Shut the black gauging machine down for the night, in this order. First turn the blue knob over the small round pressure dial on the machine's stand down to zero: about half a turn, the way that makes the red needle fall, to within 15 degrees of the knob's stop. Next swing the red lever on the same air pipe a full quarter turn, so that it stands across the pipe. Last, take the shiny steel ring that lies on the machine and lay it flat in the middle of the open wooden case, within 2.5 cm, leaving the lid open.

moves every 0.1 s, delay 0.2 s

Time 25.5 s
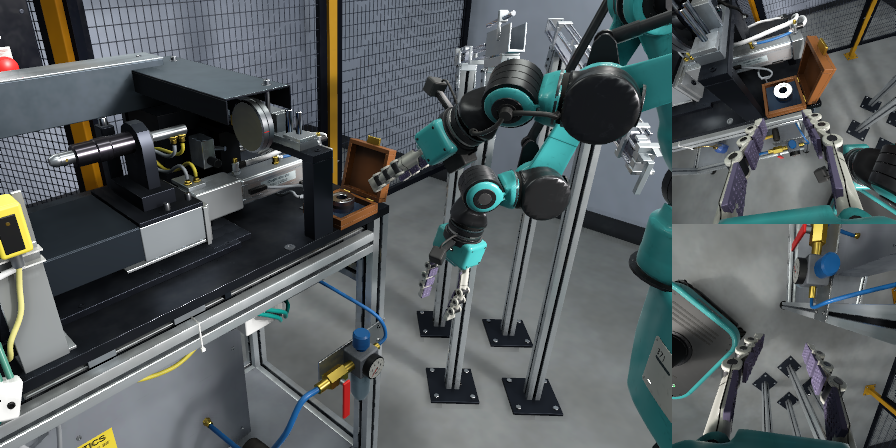C528 R550657464481598508444482581060e616518458 L523586451449566555573500568054e646507375

hold
hold
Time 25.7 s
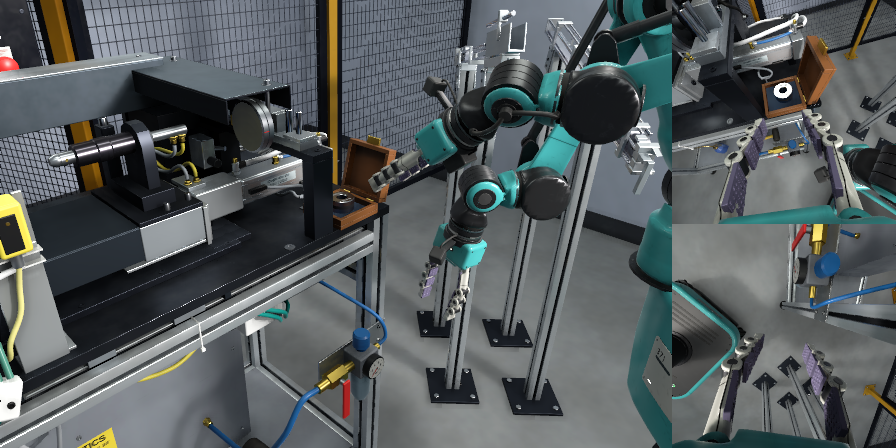C528 R550657464481598508444482581060e616518458 L523585451449566555573500568054e646507375

hold
hold
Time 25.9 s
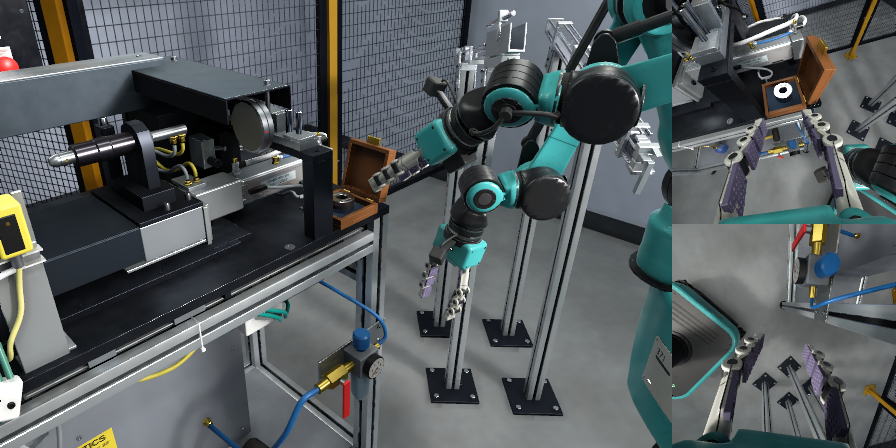C528 R550657464481598508444482581060e616518458 L523586451449566555573500568054e646507375

hold
hold
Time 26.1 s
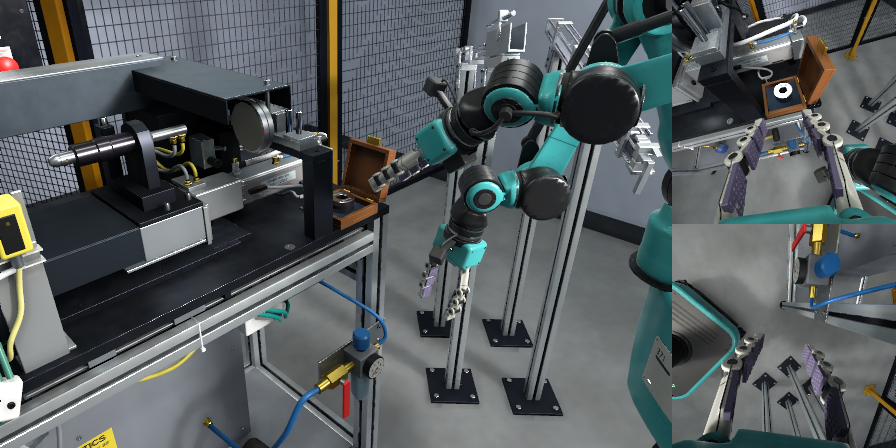C528 R550657464481598508444482581060e616518458 L523586451449566555573500568054e646507375

done
